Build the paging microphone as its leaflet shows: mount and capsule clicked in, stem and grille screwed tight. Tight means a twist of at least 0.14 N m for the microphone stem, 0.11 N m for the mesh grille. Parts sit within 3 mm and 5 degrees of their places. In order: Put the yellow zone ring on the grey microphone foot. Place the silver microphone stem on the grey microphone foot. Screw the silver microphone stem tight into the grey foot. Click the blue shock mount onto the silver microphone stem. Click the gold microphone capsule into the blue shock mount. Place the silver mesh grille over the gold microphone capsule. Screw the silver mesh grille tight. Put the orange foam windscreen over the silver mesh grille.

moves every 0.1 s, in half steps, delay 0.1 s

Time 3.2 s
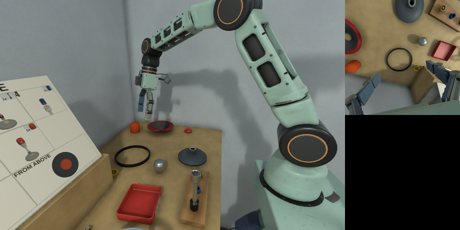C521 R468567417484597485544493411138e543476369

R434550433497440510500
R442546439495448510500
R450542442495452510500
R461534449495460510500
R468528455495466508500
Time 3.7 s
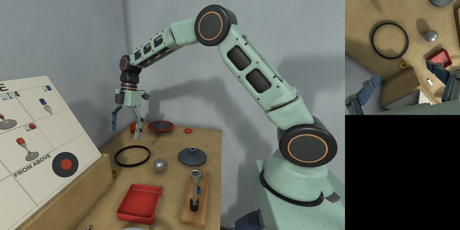C521 R451581399487596473585497447138e532485373

R476520466497474508500
R482516475498482505500
R489510483498490505500
R495504493499496503500
hold
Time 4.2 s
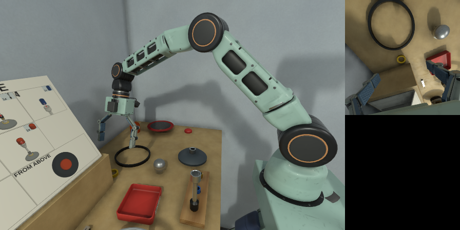C521 R446585392488594468593500464138e528490374

R500500500
hold
hold
R494512490500500500460
R486524480500498500460
R483538472498498501460
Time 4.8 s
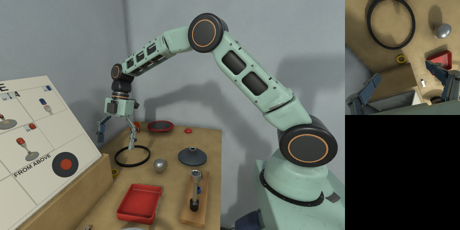C521 R445587390488594468593500464131e527490374

R483546472498498501460
R488554479500500500460
R491558486500500500468
R496558495
R499554498
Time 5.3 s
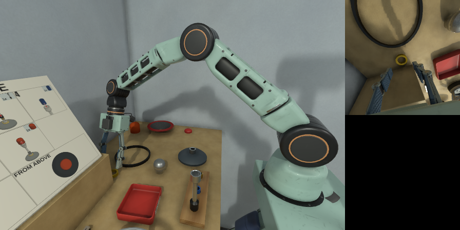C521 R442601384488594467594500465066e522495374

R500544500
R500528500
R501514502
hold
hold
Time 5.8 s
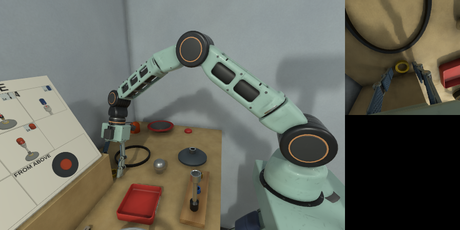C521 R442610384488594467594500465066e519499376

R500498500500500500488
R500500500
hold
hold
R500500500500500500480
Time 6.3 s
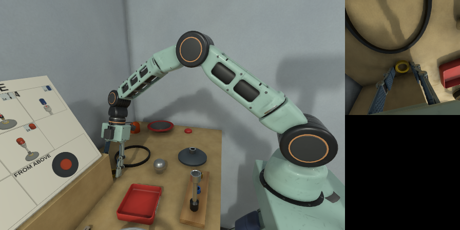C521 R442610384488594467594500465054e519499376

hold
hold
hold
hold
hold
R500496500
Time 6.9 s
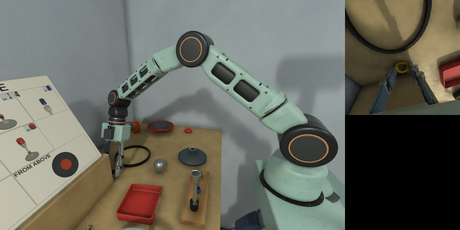C521 R442610384488594467594500465043e519499376

R500486500e498486494
R500472500e498470494
R499460498e499458496
R500452500e501454497
R500446500e504452499
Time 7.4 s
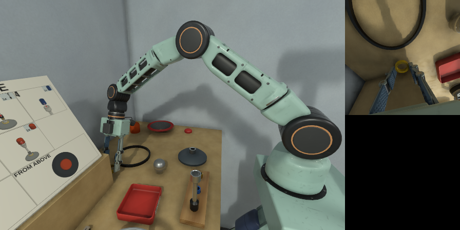C521 R442602384488594467594500465043e519494375

R500452500e502456499
R500456500e502456499
R500460500e500458500
R500458500e500458500
R500458500e500458500
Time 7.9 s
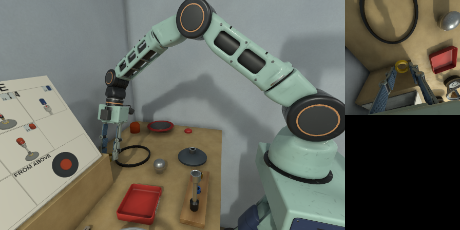C521 R442589385488594467594500465043e519481375

R500460500e500458500
R500460500e500456500
R500462500e498458501
R500472500e498464501
R500486500e498480501
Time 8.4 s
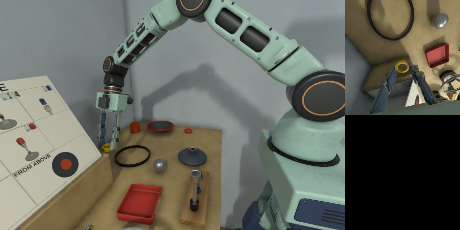C521 R442579384488594467594500465043e519470375

Re500494500
hold
hold
hold
hold
B496497500
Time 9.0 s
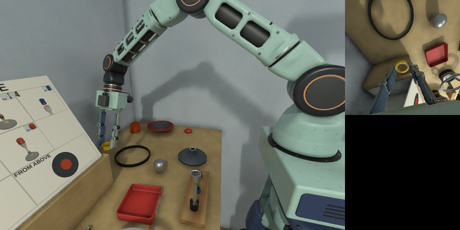C521 R442578384488594467594500465043e519467375

B487489500
B477481500
B470476500
B469475500
B474479501
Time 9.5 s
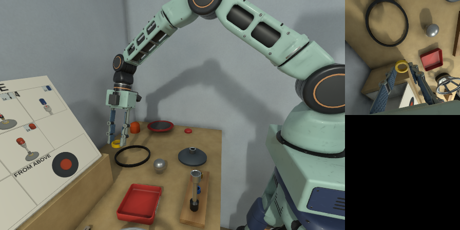C521 R452578389488594467594499465043e529467380

B484487501
R497502499502500499500
hold
hold
hold
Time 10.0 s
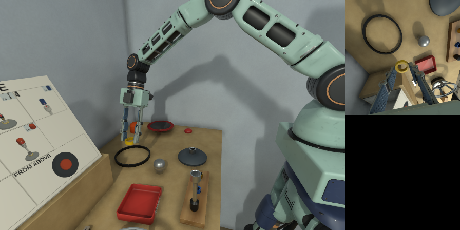C521 R461578393488594468594500465043e538467384

hold
hold
hold
R510486503500504500500
R524476506502512499500
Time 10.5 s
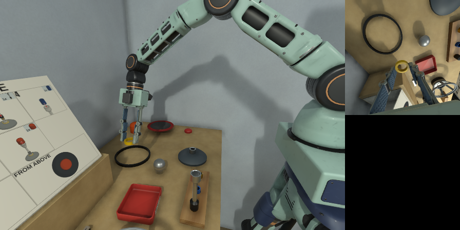C521 R461577393488594468594500465043e538467383

R557478515502526499500
R586486523503540497500
R606498530503552497500
R613510532502562495500
R615520531501570497500
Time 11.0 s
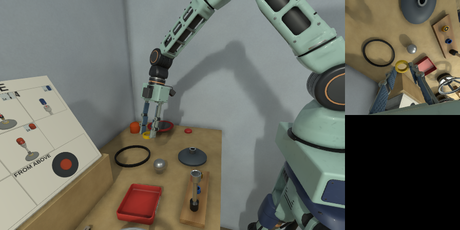C521 R481574399479595476575500434043e551453380

R615524533499572498500
R615530531500572500500
R610536531500572500500
R599540529499564503500e540486515
R585540525499552503500
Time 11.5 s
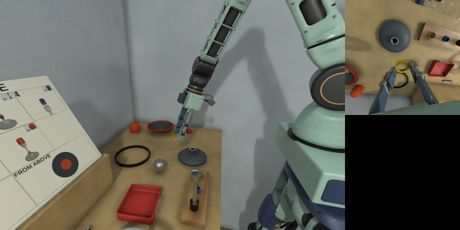C521 R512582407468595495516501401043e568442378

R563540519499538503500
R544538513499526503500
R528532506500516500500
R516526502
R506518500500502500500
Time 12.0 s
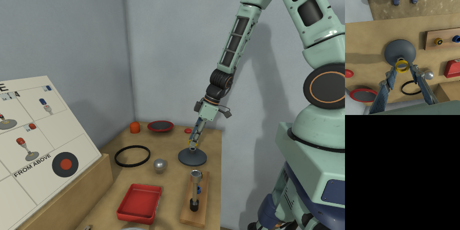C521 R526591411466594504489500401043e578443392

Re490504502
hold
hold
R498500501
hold
